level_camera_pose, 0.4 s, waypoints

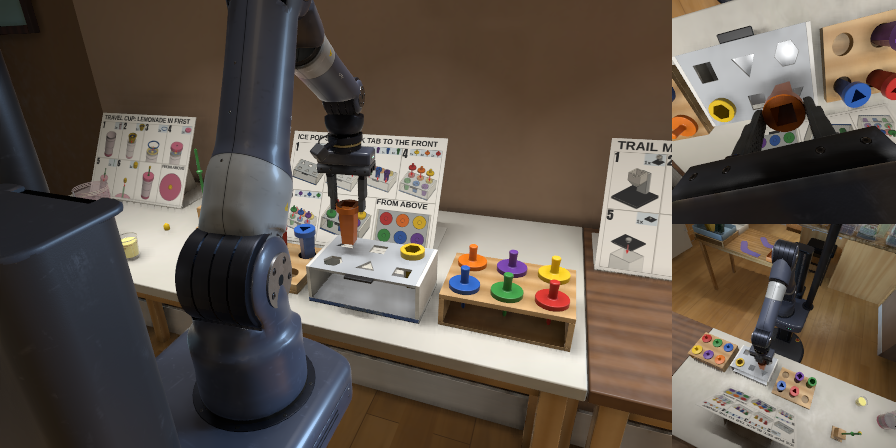R 1 397 920, -1 100 0, -94 -1 33, 51. Base. Camera 596, -3 43 90, 100 6 0
R500599480499600500406499533051 B500500500

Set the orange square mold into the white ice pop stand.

R516602479501600500409501541039
